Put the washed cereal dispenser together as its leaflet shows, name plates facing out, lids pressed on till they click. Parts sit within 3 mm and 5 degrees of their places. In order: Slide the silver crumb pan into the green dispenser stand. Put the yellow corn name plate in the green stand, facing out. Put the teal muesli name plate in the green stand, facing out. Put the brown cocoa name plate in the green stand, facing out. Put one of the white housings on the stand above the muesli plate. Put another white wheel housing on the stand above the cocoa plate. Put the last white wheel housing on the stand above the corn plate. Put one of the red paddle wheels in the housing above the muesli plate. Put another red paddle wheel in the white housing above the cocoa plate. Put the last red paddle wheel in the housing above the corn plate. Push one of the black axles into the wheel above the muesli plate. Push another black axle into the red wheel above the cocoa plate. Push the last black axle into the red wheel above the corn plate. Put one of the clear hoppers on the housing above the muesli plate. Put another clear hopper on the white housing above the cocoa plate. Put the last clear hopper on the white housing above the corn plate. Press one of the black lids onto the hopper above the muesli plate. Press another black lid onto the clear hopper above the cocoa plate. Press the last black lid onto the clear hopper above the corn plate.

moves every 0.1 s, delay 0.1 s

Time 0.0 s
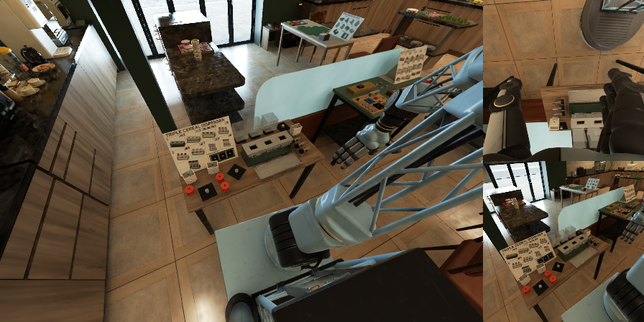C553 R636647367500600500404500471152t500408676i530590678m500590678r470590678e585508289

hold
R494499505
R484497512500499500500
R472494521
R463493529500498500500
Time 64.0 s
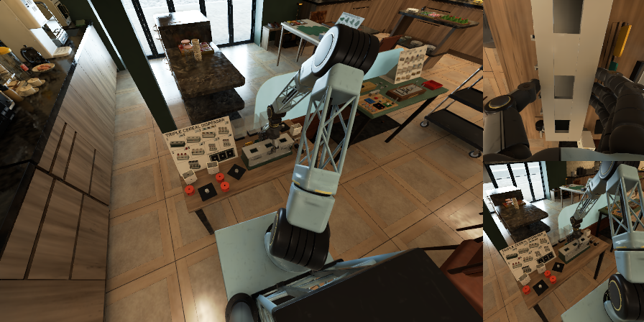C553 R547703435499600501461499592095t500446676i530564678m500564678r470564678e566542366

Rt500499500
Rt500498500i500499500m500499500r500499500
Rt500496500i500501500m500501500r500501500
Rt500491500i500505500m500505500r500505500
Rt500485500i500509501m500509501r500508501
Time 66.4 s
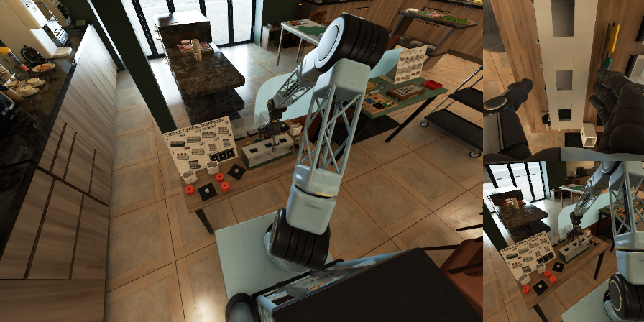C553 R547693435499600500469499595113t500431676i530566678m500567678r470566678e565536361

R494493505499518500500i500489500m500489500r500489500
R493496504499518499500t500506500i500489500m500488500r500488500
R493499505499519499500t500506500i500488500m500489500r500488500
R493500506499519500500t500507500i500488500m500489500r500488500e491502504
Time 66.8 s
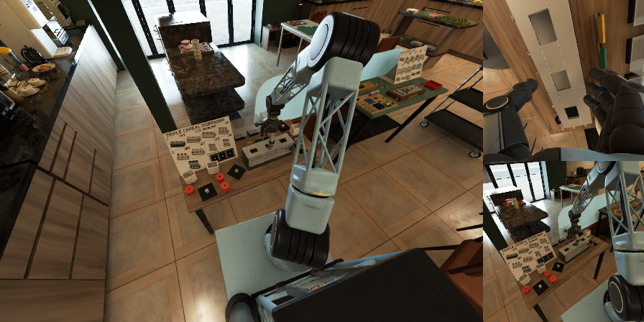C553 R544690437500600499495501600091t500439676i530553678m500553678r470552678e559535361

R493500505499519500500t500508500i500488500m500489500r500489500
R494499504499519500500t500509500i500488500m500488500r500489500
R492499505499519500500t500509500i500488500m500488500r500488500
R493499505499519500500t500510500i500488500m500488500r500488500
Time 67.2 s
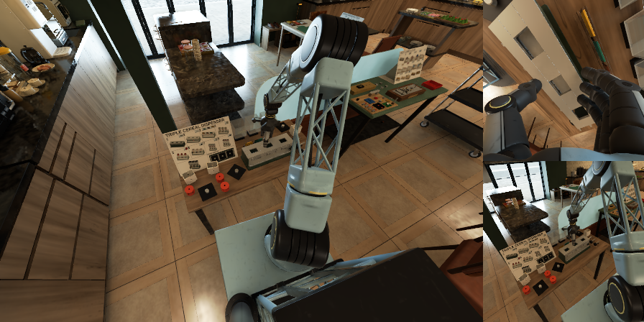C553 R541690439500600498524502597069t500448676i530539678m500540678r470539678e555536363

R494500505500519501500t500511500i500489500m500488500r500488500
R494500505500519501500t500512500i500489500m500488500r500489500
R493499505499518500500t500512500i500489500m500488500r500489500
R493499506499518500500t500512500i500495500m500494500r500495500
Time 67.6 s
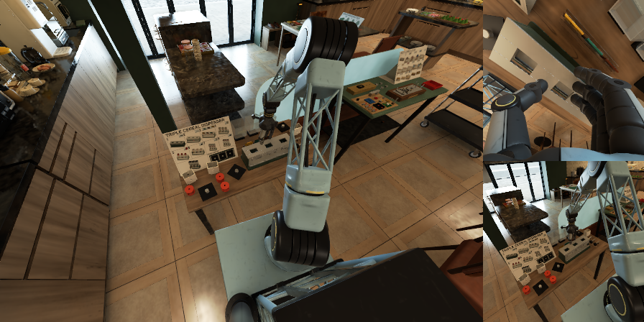C553 R538690441498600497550504586043t500460676i530525678m500526678r470525678e550537365

R493500505499519501500t500512500i500495500m500495500r500495500
R494500505500519501500t500513500i500496500m500496500r500496500
R493500505500519500500t500512500r500497500
R493499505499519500500t500506498i500496499m500495499r500496499
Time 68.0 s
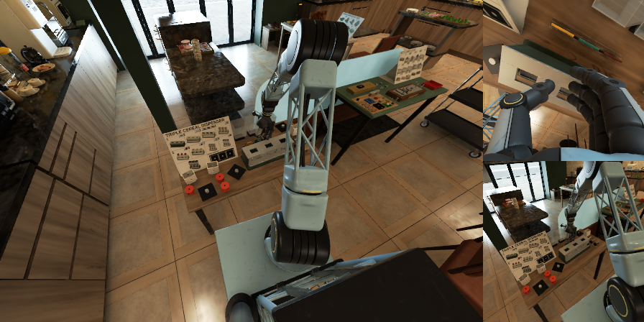C553 R535690444496600497572505569022t500473676i530519678m500519678r470519678e545538366

R493499505499519501500t500502500i500499500m500499500r500499500
R494500505500519501500t500503500
R493500504500519501500t500507498i500498499m500498499r500498499e495501501
R493500504500519501500t500501500i500501500m500501500r500501500
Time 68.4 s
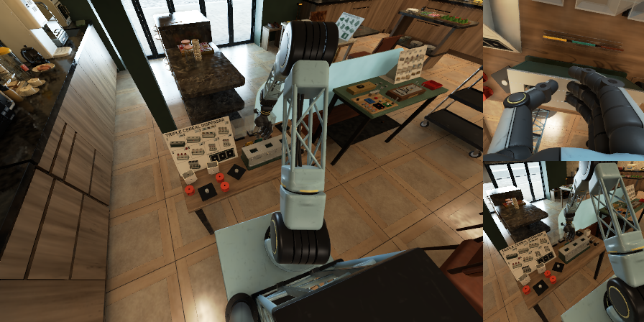C553 R532690446495600497588506546015t500479676i530517678m500517678r470517678e541538367

R494500505500519501500t500501500i500501500
R493499505500519501500t500499501
R493499505500519501500
R493499505500519501500
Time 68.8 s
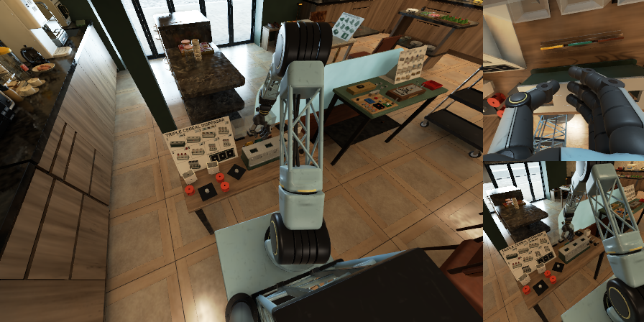C553 R530690448492600499598508520014t500480676i530517678m500517678r470518678e538539367

R494500505500519501500
R493500504500518501500
R494500504500518501500
R494499505500519501500
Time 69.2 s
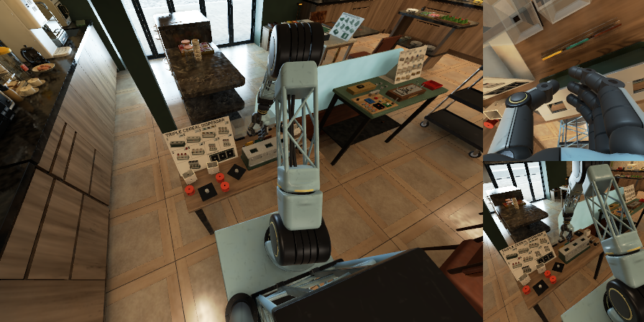C553 R527690450491600501599509492014t500480676i530517678m500517678r470518678e534539367

R493500505500519500500
R493500504500519500500
R493501504500517501500
R495502504501515501500
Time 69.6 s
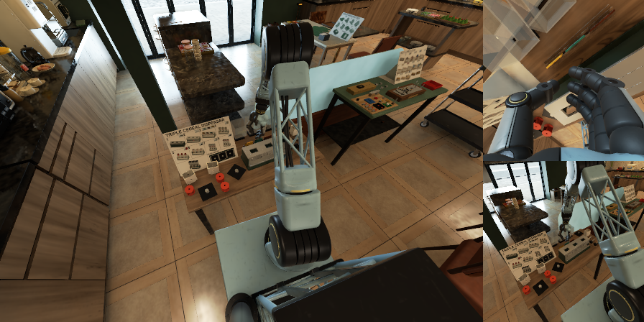C553 R524690452491600503593510465014t500480676i530517678m500517678r470518678e529540367

R496503503501512500500
R496503502500510500500
R496504502500510501500
R496506503501512501500
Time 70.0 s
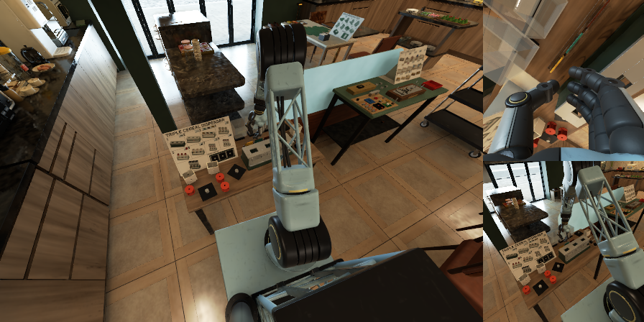C553 R522691453491599505586511449014t500480676i530517678m500517678r470518678e525541368

R495510503501515500500
R493514504500517500500
R492518505500519501500
R493519505501519501500e489512507
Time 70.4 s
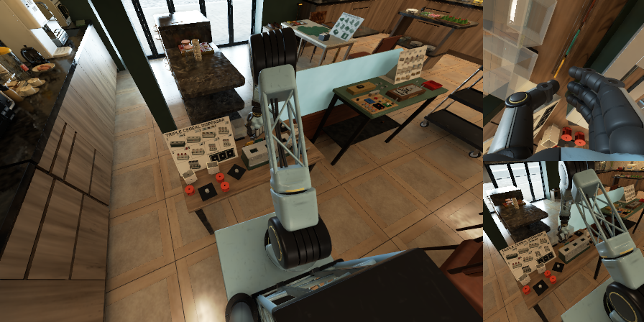C553 R520696455491599508572512431014t500480676i530517678m500517678r470518678e521543369

R494520504501519500500
R494521504501518500500
R494523504501515500500
R495524503501513500500
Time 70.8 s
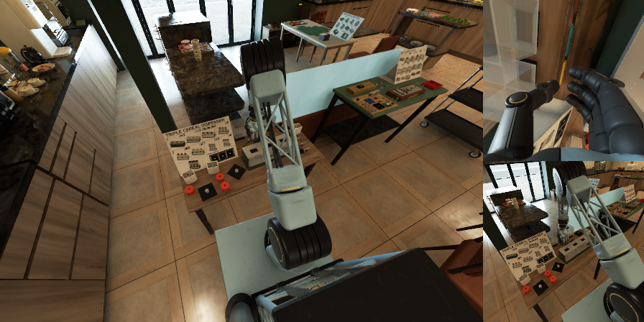C553 R517704457493599511551513415014t500480676i530517678m500517678r470518678e515549372

R497520502501509500500
R497515501501506500500
R499507500
R500502500
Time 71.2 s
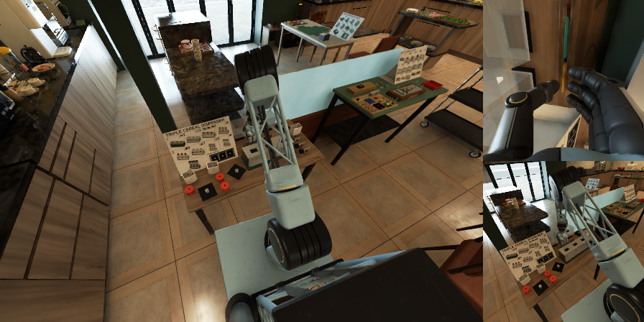C553 R515712458494599512540514409014t500480676i530517678m500517678r470518678e511555375

hold
hold
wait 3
R499511501499500500500
R498520501498500499500
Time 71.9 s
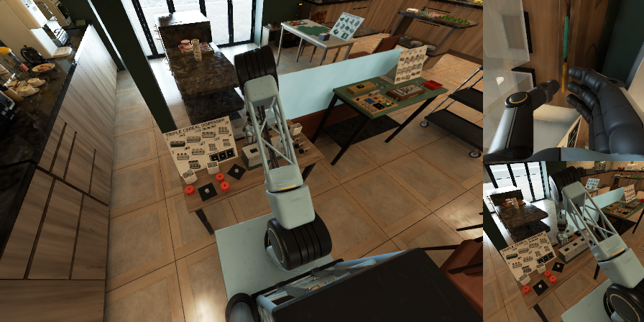C553 R516712458494599513540514409014t500480676i530517678m500517678r470518678e510555376

R498522501
R499515501
hold
R500502500
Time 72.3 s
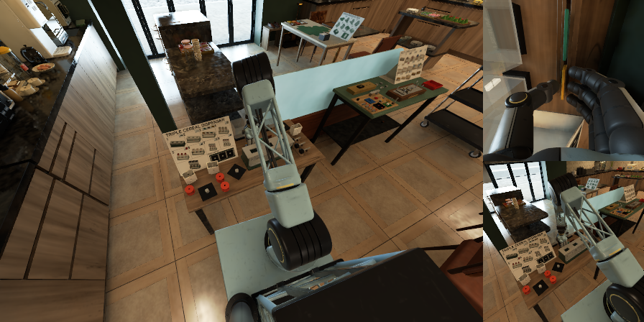C553 R515720458495599511540512409014t500480676i530517678m500517678r470518678e509561379

hold
Rt500502500i500499500m500499500r500499500
Rt500505500i500496500m500495500r500496500
Rt500505500
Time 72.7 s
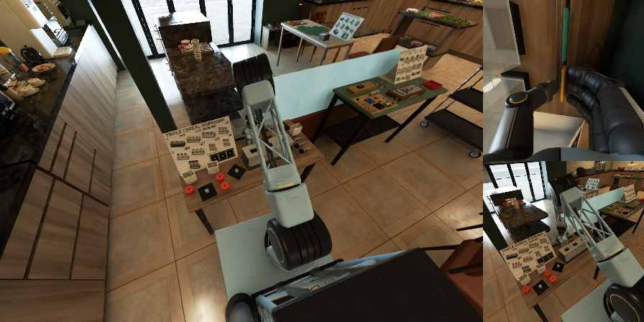C553 R515720458495599511540512409013t500481676i530517678m500517678r470517678e509562379

Rt500505500i500496500m500495500r500496500
Rt500505500i500495500m500495500r500496500
Rt500505500m500495500r500496500
Rt500500499i500495500m500500499r500496500
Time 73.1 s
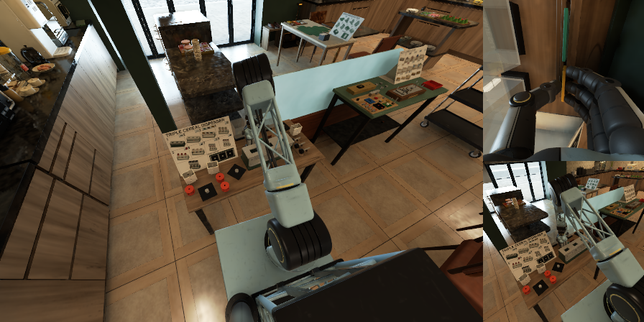C553 R515720458495599511540512409003t500486676i530512678m500512678r470513678e509562379

Rt500505498i500498499m500497499r500499499
Rt500514493i500494497m500493496r500495497
Rt500522489i500491495m500488495r500491495
R500500500t500523488i500489495m500487495r500489495
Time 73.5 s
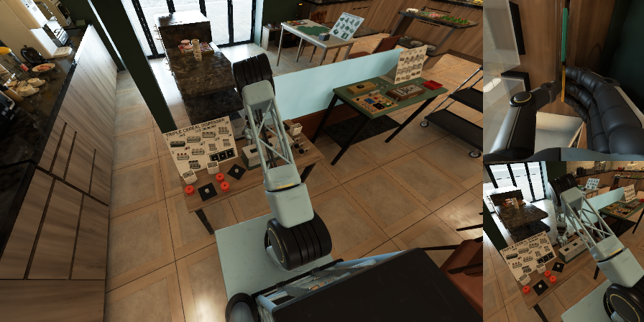C553 R515720458495599511540512409000t500487675i530511678m500511678r470511677e509562379

Ri500488495
R500499500
R500492500
R500485500
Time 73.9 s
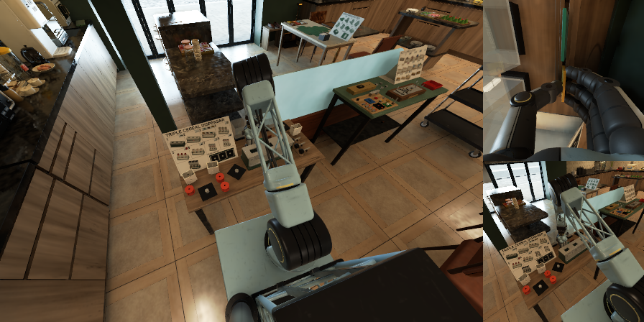C553 R515720458495599511540512409000t500488675i530511678m500511678r470511677e509562379

R500484500
R500490500
R500495500
hold
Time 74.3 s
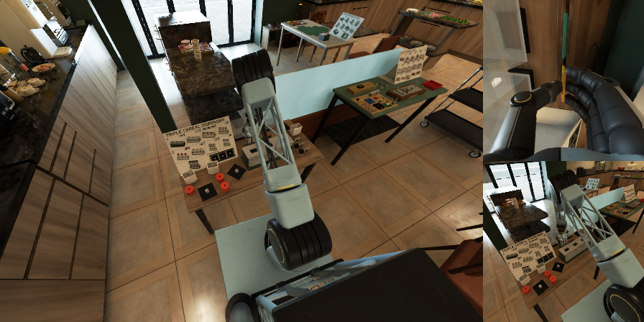C553 R515715458495599511540512409000t500488675i530511678m500511678r470511677e509558377

hold
hold
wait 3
R501488500500499500500
R501477499500497500500
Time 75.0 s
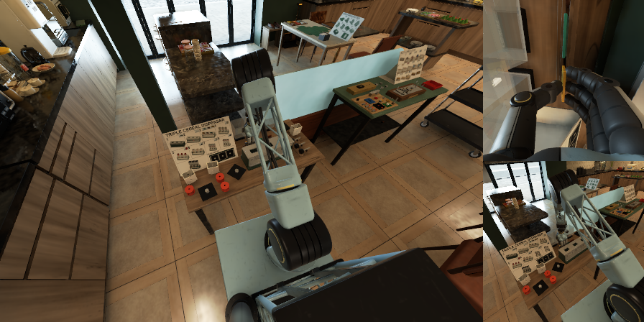C553 R515714458495599511540512409000t500488675i530511678m500511678r470511677e508558377

R501474498500495500500
R500480497499494500500
R501487497499493500500
R501489496499492500500
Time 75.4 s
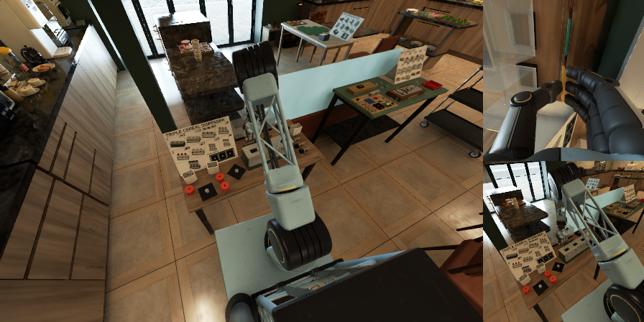C553 R515705458495599511545512412000t500488675i530511678m500511678r470511677e510552373

R502487494498489500500e511490496
R502483492498486500500e513487494
R503481491498483499500e513486492
R502481491498481499500e511487492
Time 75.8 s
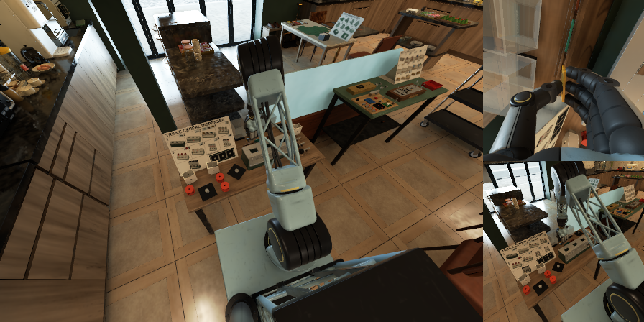C553 R516700455493599508559510420000t500488675i530511678m500511678r470511677e514547370

R502483491497481499500
R503484491497481499500
R503486490498481499500
R502487491498481499500
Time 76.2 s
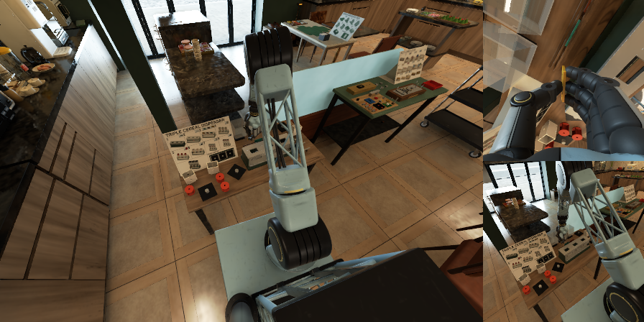C553 R517692451494600503579507439000t500488675i530511678m500511678r470511677e518542367

R502489490498481498500
R503490491498481498500
R502492490498481499500
R502494490499481499500
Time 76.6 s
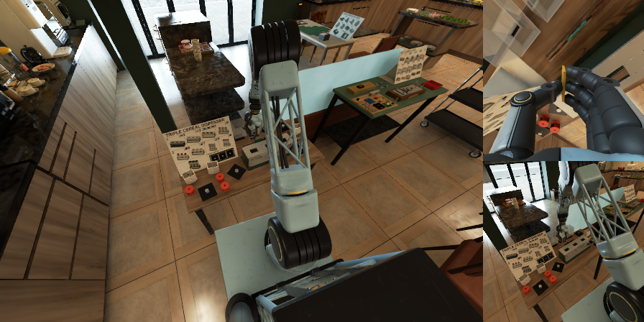C553 R518687447496600499593504463000t500488675i530511678m500511678r470511677e520538364

R502496491499481498500
R502497491499481498500t500521490
R502499490499482498500
R502500490499482498500
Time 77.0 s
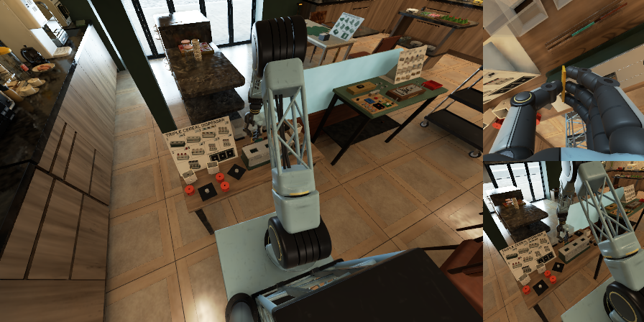C553 R519685443499600497600501491000t500488675i530511678m500511678r470511677e522536363

R502500490499481497500
R502500490499481497500
R502500490500481498500
R502499490500481498500
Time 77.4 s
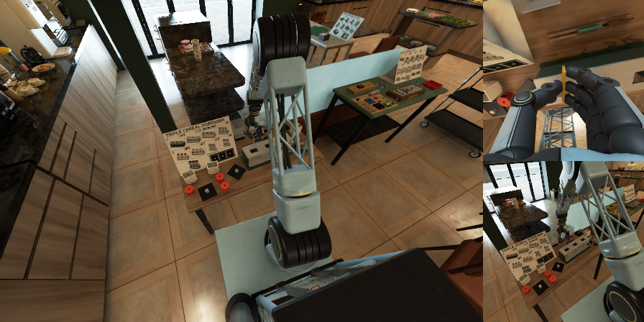C553 R520686438503600496598498518000t500488675i530511678m500511678r470511677e523534361

R502499490500481498500
R501500490500481498500
R502500490500481498500e506494494
R502500489500482498500e506493494
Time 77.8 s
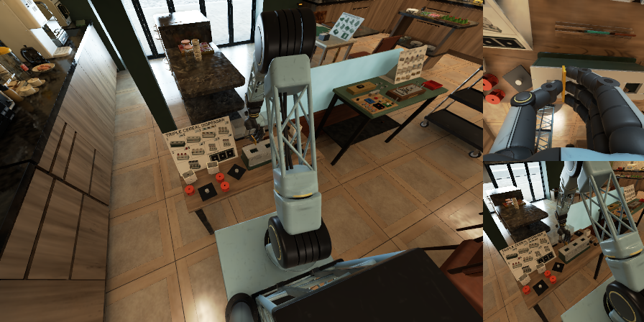C553 R521686434507600498589495545000t500488675i530511678m500511678r470511677e524531358

R502499490501482498500
R502500490501481498500t500520490i500487494m500486494
R502500490501481498500
R502500489501481498500
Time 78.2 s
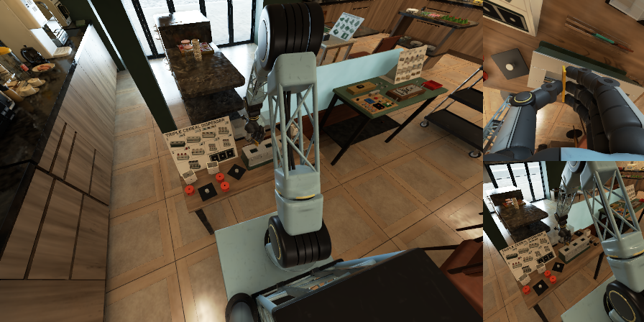C553 R522686430510599501573492568000t500488675i530511678m500511678r470511677e526529356

R502499489501481498500
R502499490501481498500
R503500490501481498500
R502500490501481499500
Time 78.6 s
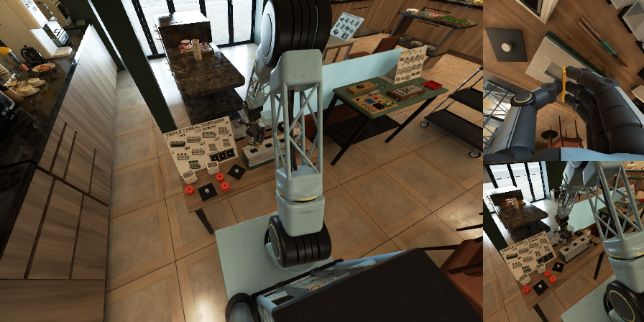C553 R523686426512599506551489585000t500488675i530510677m500511678r470511677e527526352

R502500489502481499500
R503500489502482499500
R503500489502482499500
R503500490502481499500
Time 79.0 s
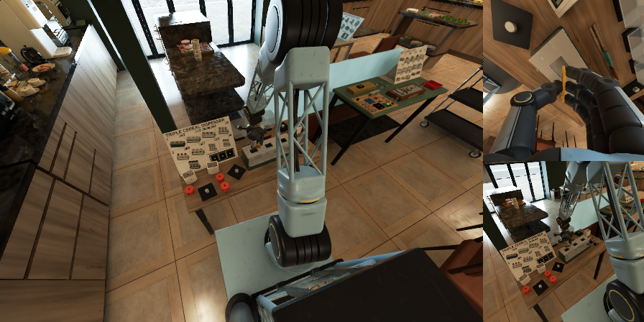C553 R524686421511599511526486596000t500488675i530510677m500511678r470511677e529523349

R502501490502481499500
R503502489502481499500
R503503489502481500500
R503504489502481500500
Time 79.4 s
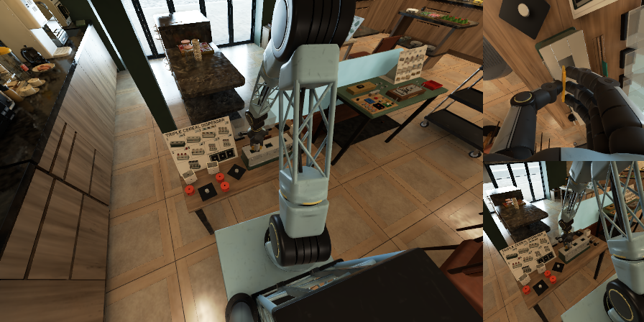C553 R525686417509598517498483598000t500488675i530510677m500511678r470511677e532520346

R503505490501482500500
R502505491501482500500
R502508492502485500500
R502510493502488500500
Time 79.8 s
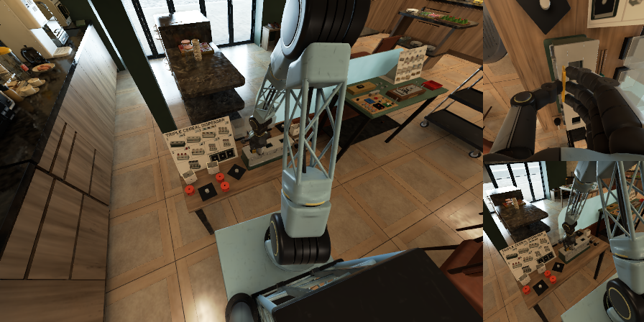C553 R526688413504598521471481594000t500488675i530510677m500511678r470511677e537519344

R501512495501492500500
R501511498500496500500
R501508499
hold
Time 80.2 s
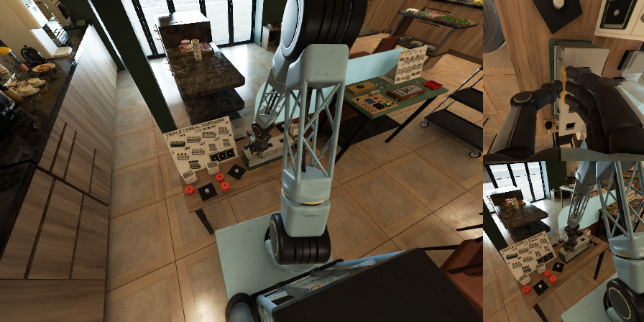C553 R526693411501597523459479589000t500488675i530510677m500511678r470511677e536521347

hold
hold
hold
hold
hold
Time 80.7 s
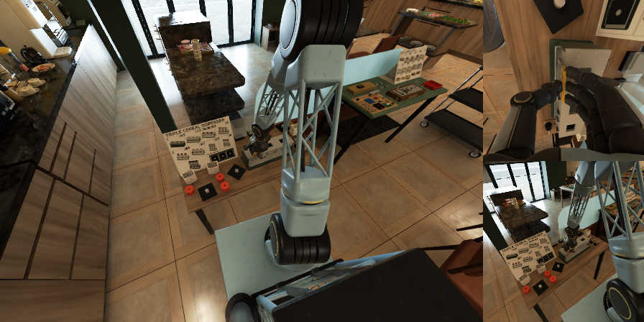C553 R526694411501597523459479589000t500488675i530510677m500511678r470511677e536521348

R501501500499500500500
R501503501498500501500
R501504501
R501505501
R499506501
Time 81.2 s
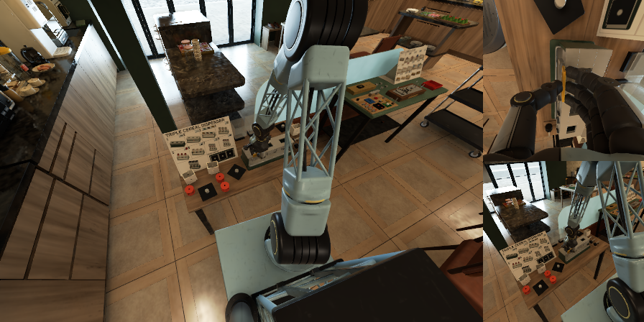C553 R526695411500598522460480589000t500488675i530510677m500511678r470511677e538522349

R499506501
R499504500499500499500
R497502499
R498502500497500501500
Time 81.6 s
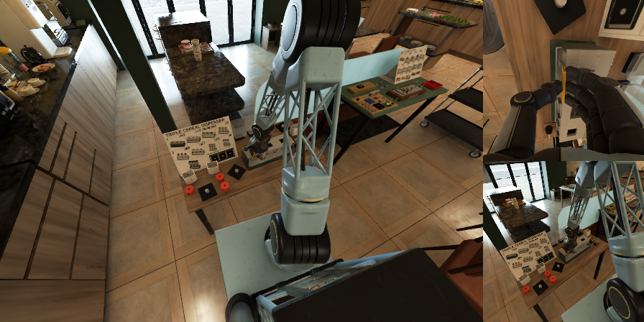C553 R526697412501598521459481589000t500488675i530510677m500511678r470511677e537524351

R501502501495501504500
R502502502494501505500
R502502502494500505500
R501501503493500503500
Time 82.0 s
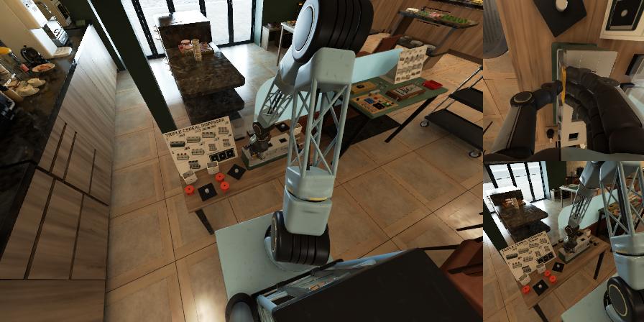C553 R526698412498599515461485591000t500488675i530510677m500511678r470511677e547526353

R501501503493500501500
R500501502
hold
hold
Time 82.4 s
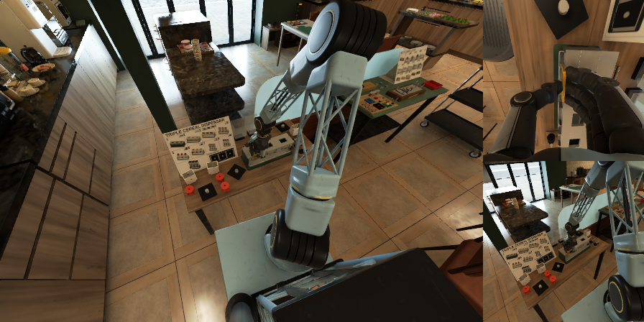C553 R527698413496600507461492592000t500488675i530510677m500511678r470511677e556529356

hold
Rt500516493i500489495m500489495r500492497
Rt500506497i500496498m500496498r500497499
Rt500499500i500501500m500501500r500501500
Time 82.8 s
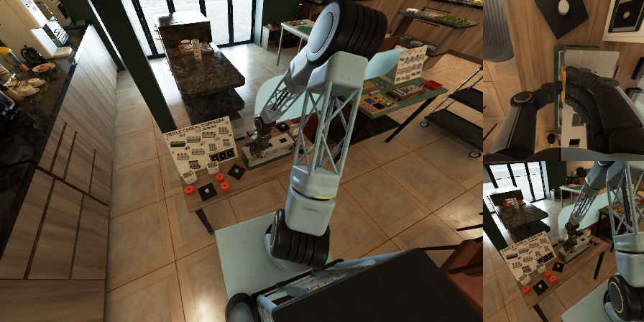C553 R527698413495600507461492592000t500488675i530510677m500511678r470511677e556529356

hold
Ri500501500m500501500
Rt500500499i500501500m500501500r500501500
Rt500498500i500503500m500503500r500503500
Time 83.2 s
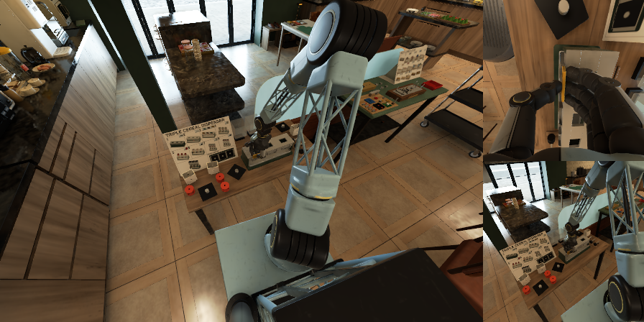C553 R527698413495600507461492592003t500486676i530512678m500512678r470513677e556529356

Rt500494500i500506500m500507500r500507500
Rt500492500i500505500m500508500
Rt500495500m500505500
R500499500m500501500r500501500
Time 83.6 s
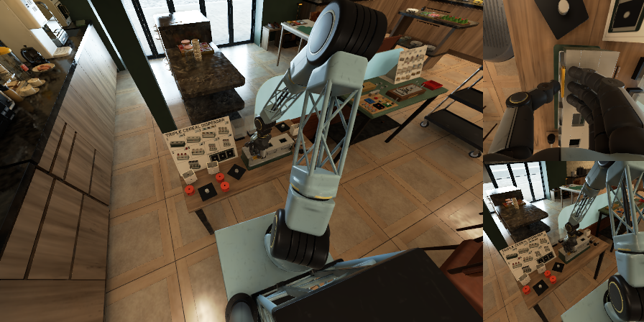C553 R527698413495600507461492592015t500481675i530517678m500519678r470519677e556529356

R500492500
R500483500500500499500
R500482499
R500486500
